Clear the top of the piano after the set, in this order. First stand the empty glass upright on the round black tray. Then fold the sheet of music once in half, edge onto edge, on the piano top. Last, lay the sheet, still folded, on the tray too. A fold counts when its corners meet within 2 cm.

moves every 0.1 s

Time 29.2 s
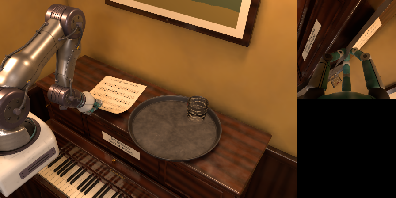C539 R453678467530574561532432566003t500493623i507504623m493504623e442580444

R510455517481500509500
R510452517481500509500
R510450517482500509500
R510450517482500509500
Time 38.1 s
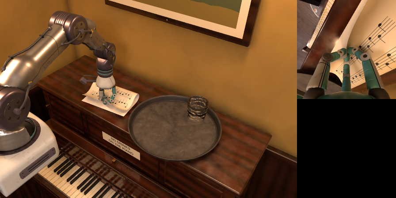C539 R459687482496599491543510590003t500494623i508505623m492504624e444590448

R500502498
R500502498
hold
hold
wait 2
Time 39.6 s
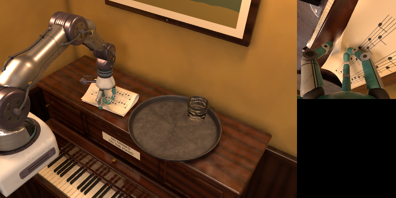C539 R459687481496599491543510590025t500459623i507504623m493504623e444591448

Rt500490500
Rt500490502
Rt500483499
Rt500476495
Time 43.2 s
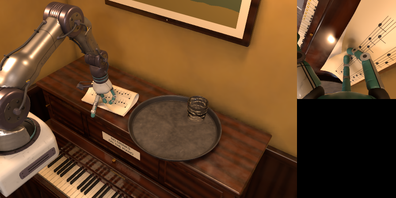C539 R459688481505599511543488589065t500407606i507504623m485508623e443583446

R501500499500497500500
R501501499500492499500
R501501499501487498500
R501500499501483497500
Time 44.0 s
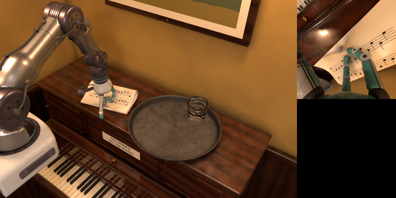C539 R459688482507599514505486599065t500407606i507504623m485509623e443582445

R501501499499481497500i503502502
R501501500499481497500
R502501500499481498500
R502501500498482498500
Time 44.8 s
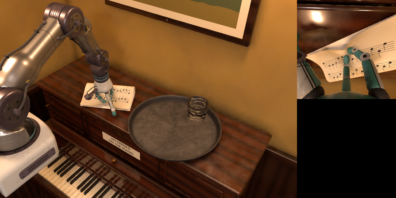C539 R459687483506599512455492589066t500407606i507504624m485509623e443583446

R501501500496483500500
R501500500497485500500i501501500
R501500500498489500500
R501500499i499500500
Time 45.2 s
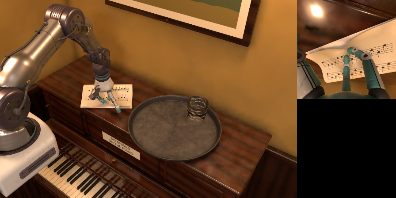C539 R460688483504600508439496579066t500407606i508505623m485509623e443584446

hold
hold
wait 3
R501501498
R500501498502500499500
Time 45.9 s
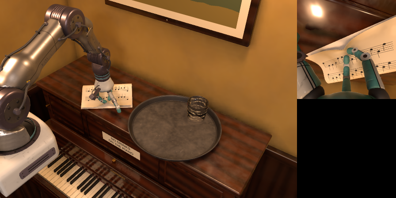C539 R460688483504600509439496579065t500407606i507504623m485509623e443585446

R500501498507499497500
R500501498509495495500i501500501
R500501498507490495500i502501502
R500501499503485495500i503502503
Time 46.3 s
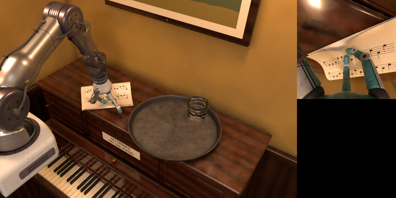C539 R459688483509598519432493573064t500407606i505503622m485509623e442582445

R501501500501483496500i505503504
R501501500499482496500i507504505
R501502501498482497500i509505505
R501502501496482498500i510506504
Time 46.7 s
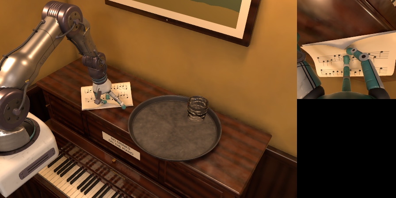C539 R459687484509598519416497554064t500407606i506503623m485509623e442582445

R501502501494483499500i511507504
R501502501492486501500i512507503
R501502501491489503500i512507503
R501502500492493503500
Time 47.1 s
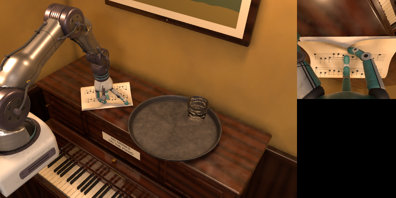C539 R459687484505599510407501538067t500407606i509505623m485509623e442584446

Ri509505504
Ri502501502
Ri499499501
Ri498499500
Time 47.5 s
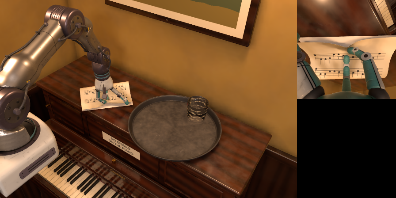C539 R459688484504600508407501536066t500407606i508505623m485509623e443585447

hold
R501501499
hold
hold
Rm492505500
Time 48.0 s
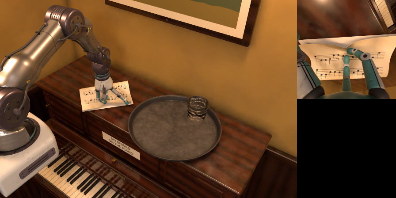C539 R459688484504600508407501536065t500407606i507504622m485509623e443585447

Rm486508501
Rm484509502
Rm483510501
Rm484509500
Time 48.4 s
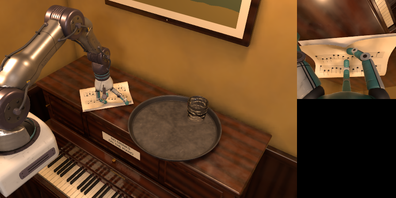C539 R459688484504600508407501536078t500407606i506504622m468519625e443585447

Rm486508499
hold
hold
hold
hold
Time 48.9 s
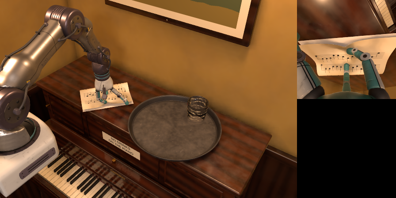C539 R459688484504600508407501536086t500407606i506504622m457525624e443585447

Rm491505500
Rm490506499
Rm486508497
Rm488507497
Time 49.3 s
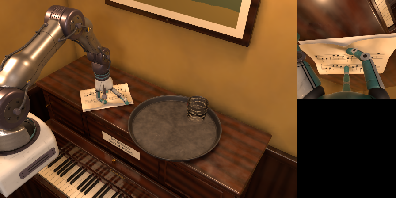C539 R459688484504600508407501536095t500407606i506504622m446531622e443585447

Rm490506497
Rm492505498
Rm493504497
Rm493504497
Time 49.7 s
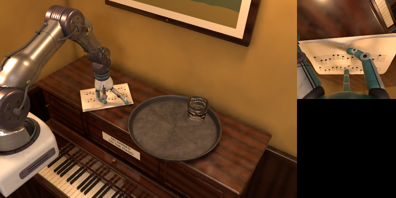C539 R459688484504600508407501536103t500407606i506504622m435537619e443585447

Rm494503497
hold
hold
Rm492505494
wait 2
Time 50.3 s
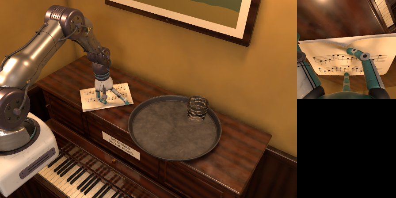C539 R459688484504600508407501536111t500407606i506504622m425543613e443585447

hold
hold
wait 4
R501501499497500502500
R501502500491500504500
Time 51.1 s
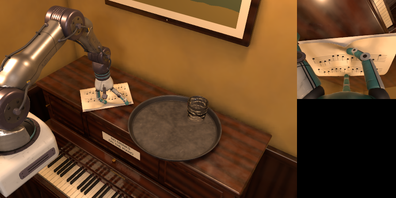C539 R459688484502600505407500536112t500407606i506503622m423544612e443586447

R502503501486500507500
R502503502484500508500
R502503501488500506500
R501503500494500503500
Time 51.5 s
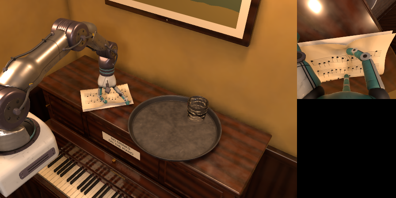C539 R460688485494599487407499536112t500407606i506503622m423545611e444596450

Ri502501502
Ri502501502
R499503499
hold
Ri503502502
Ri505503504
Ri507504505
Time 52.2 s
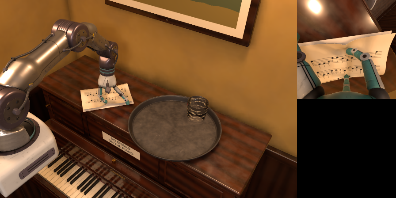C539 R460688484494599486407499536112t500407606i505503622m423545611e444597450

R501500499500500500500i508504505
R500498499i509505505
R499496498i507504504
R498494498501500500500i501501500
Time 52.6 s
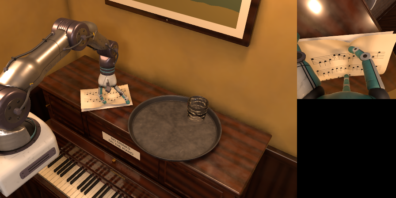C539 R460687485494599487407499536117t500407606i511507626m423545611e444596450

R499492498i497498498
R499493498501500499500
R500496498501500500500
Ri499499499
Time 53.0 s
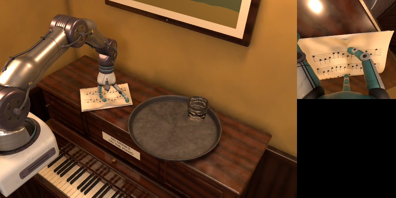C539 R459685484494599488407499536114t500407606i508505624m423545611e444593449

hold
hold
R500492498501504499500t500524515i534520504m521488512
R500485498503508498500t500524517i552530500m518490512
R499482500503512497500
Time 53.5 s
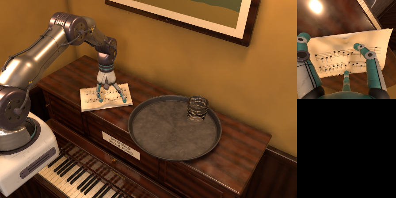C539 R460682485495599490409500541112t500424619i533519629m436537620e443590448

R499485502503515497500
R498491505502518497500
R499496507501519498500t500501500
R498499508501518498500
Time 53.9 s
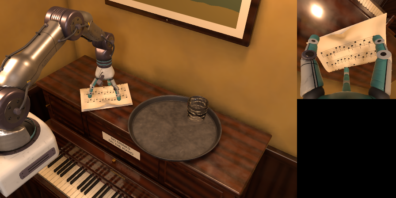C539 R459678487497600494421502561119t500431623i558534624m441534623e442587448

R499499507501518498500
R498498507502518498500
R499498506502518498500
R498498507502518498500
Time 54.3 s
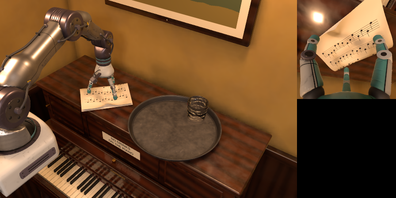C539 R458678491498600496439502579119t500431623i559534623m441534623e441588449

R499499507502518499500
R498499507502518499500
R498499507501519499500
R498500507502518499500
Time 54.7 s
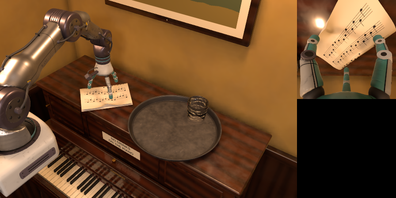C539 R457678494499600498461501592119t500431623i559534623m441534623e440589449

R499503506502517499500
R500507503501511499500
R500510500
R500508499500501500500
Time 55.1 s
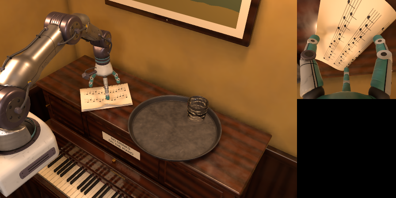C539 R457681496500600500477500597119t500431623i559534623m441534623e440592451

hold
hold
hold
R500503498
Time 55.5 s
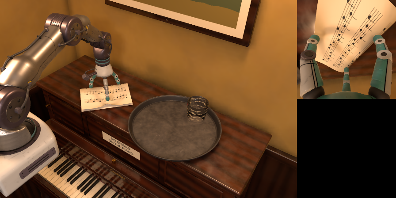C539 R457682496500600500477500597119t500431623i559534623m441534623e440593451

R500507499
R501509499501499500500
R501509499
R500509499
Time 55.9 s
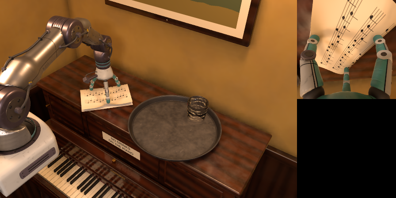C539 R457685497500600500476500597119t500431623i559534623m441534623e440595451

R500508499
hold
R500501498
hold
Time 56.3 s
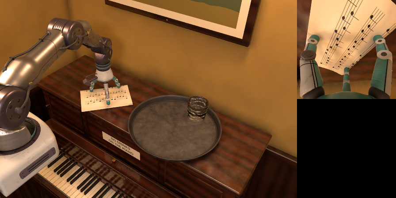C539 R457687497500600500476500597119t500431623i559534623m441534623e440597452

hold
hold
R501500499
R501502499
R500503498
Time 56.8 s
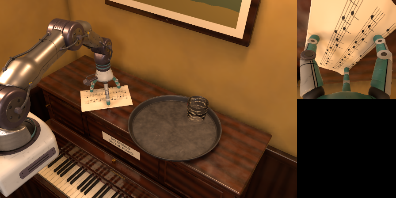C539 R457688497500600500476500597119t500431623i559534623m441534623e440598452

R500503498
R500503498
R500504498
R500504495500503500500
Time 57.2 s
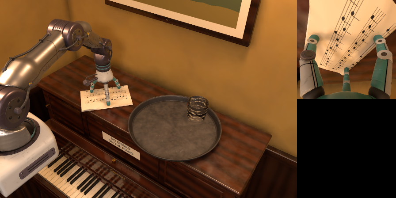C539 R457688497500600501476499597119t500431623i559534623m440534623e440598452

R500503490500508500500i501500500
R500504484500513500500
R500503480500516500500
R500503478500518500500
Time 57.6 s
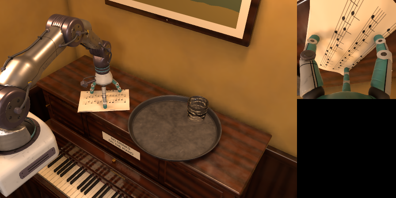C539 R457688491500600500494500600119t500431623i560535623m440534623e441594451

R500503478500518500500
R499503478500518500500
R499503478500518500500t500500501
R500503478500518500500
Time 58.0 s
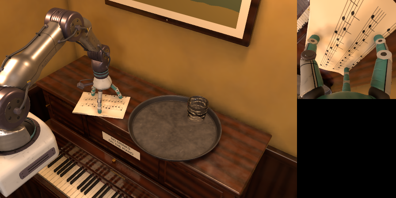C539 R457688484500600500519500598119t500432623i560535623m440534623e441588448

R500503479500518500500
R500503480500517500500
R499503482500516500500
R500503486501512500500t500500499i499500500
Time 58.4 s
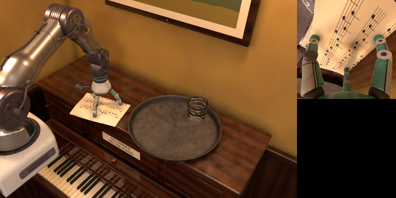C539 R456688477500600500540500592119t500431624i560535623m440534623e443584446

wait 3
R500502497
Ri498499501
hold
R501498499500500500500t500505500i493496501m506497500
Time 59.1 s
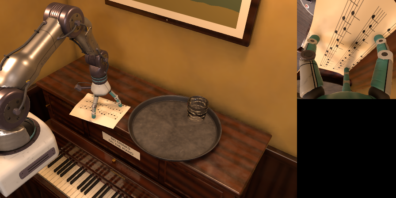C539 R456688476501600501543499590119t500432623i560535623m440535623e443583446

R500492498499500501500t500513500i488493500m511494500
R499485496i489494500m511494500
R495482487503500499500t500509500i491495500m510494500
R491484477508501496500t500506500i490494500m510494500
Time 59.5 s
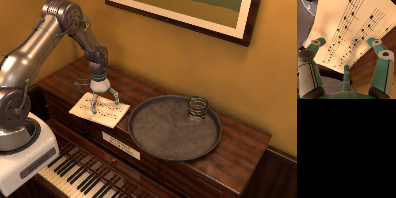C539 R456684475501600502543498590097t500445623i548528623m452528623e442578444

R487492468512501495500t500505500i490494500m510494500
R485499464513501494500t500505500i490494500m510494500
R485504466515500493500t500506500i490494500m510494500
R488506471516500492500t500507500i490494500m510494500
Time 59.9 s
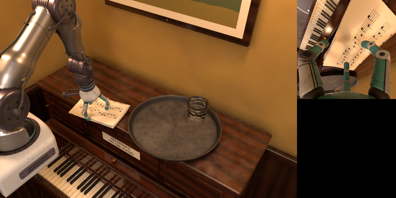C539 R450682463510597520543478588074t500451623i536521623m464521623e440570439

R492508481517500492500t500508500i490494500m510494500
R496510490518500492500t500509500i496497500m504497500
R499512496518500491500t500509500i496498500m504498500
R501511499518500491500t500505500
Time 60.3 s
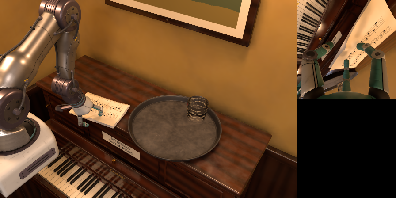C539 R448686458521588542538453579055t500462623i528516623m472516623e442579444

R503508503519500491500t500512498i482490494m518490494
R504505506519500491500t500505500i499500500m501499500
R503504504519500491500t500504499i498499499m502499499
R502503500519500491500t500500501i508504502m492504502
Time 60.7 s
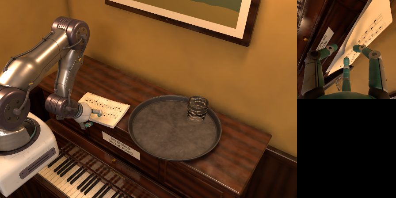C539 R449689460531572563531430565040t500470623i522512622m479512622e445597450

R500503497518500491500
R500502496515500493500
R500501497510500495500
hold
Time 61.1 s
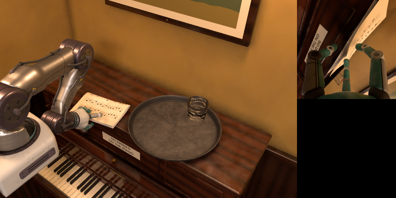C539 R449689459537555575524417550046t500470623i526515623m474515623e446615451

hold
hold
Ri490494501m510494501
Ri492495503m508495503
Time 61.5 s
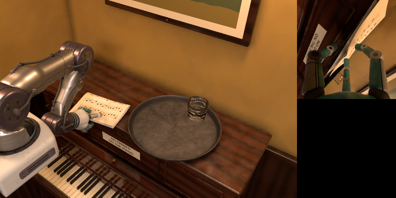C539 R449689459537554576524416548041t500470623i522513624m478513624e445616451

Ri492495502m508495502
Ri489494500m511494500
Ri488493498m512493498
hold
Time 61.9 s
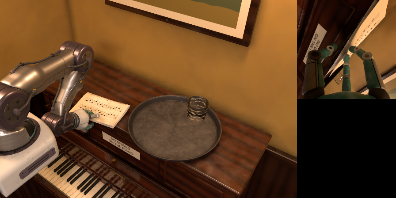C539 R449689459537554576524416548023t500470623i511506625m489506625e445616451

Ri495497498
hold
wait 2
Rt500516500
Rt500515501
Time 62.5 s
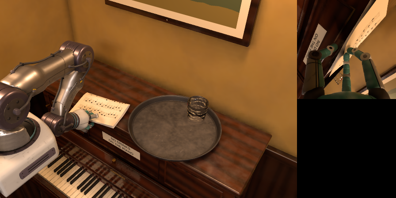C539 R449689459537554576524416548015t500474624i507504623m493504624e445616451

Rt500516500
Rt500515497
hold
Rt500507498
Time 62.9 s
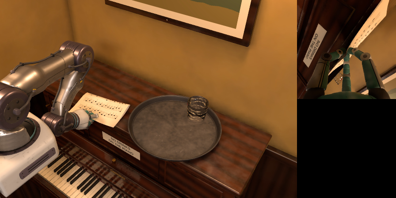C539 R449689459537554576524416548003t500492623i507504623m493504624e445616451

hold
hold
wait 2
R503493503498500501500
R506485508497500502500
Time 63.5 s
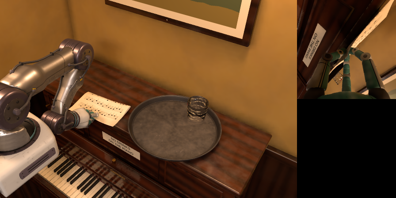C539 R449687461537555575524417550003t500493623i508504623m493504624e446614451

R509478515496500502500
R512474518495500503500
R514468518494501503500
R515462515494502503500
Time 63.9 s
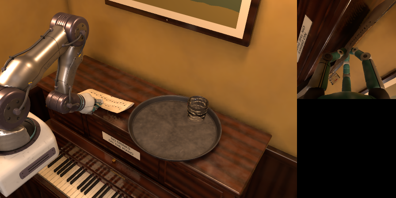C539 R454677468535562570528421555003t500493623i508505623m493504624e445591448

R516457510494503503500
R517455505495503503500
R522456501495505503500
R528459499495507503500
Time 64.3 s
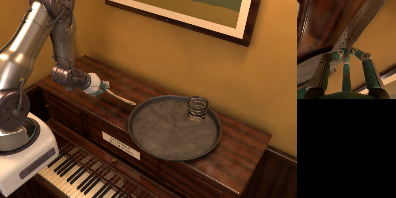C539 R461659471536568564534427559003t500493623i508505623m492504624e441565434

R536467493496510503500
R543476486497512502500
R548487478498514501500
R550494474499515500500
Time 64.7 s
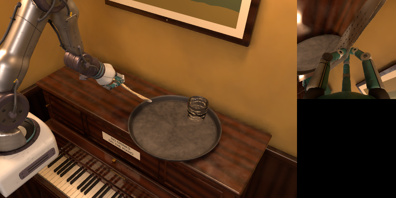C539 R478650465544571554545430555003t500493623i508505623m492504624e442555421

R551499471499515500500
R551500471499515500500
R550501470500515500500
R550502470500514500500
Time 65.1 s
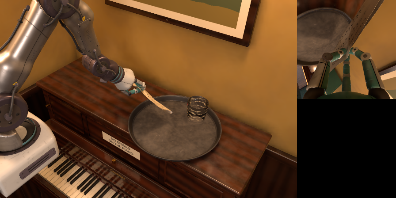C539 R498650455554572544556430545003t500493623i508505623m492504624e449555416

R547506470500513500500
R542511471499511500500
R533518474500509500500
R524524477500508500500
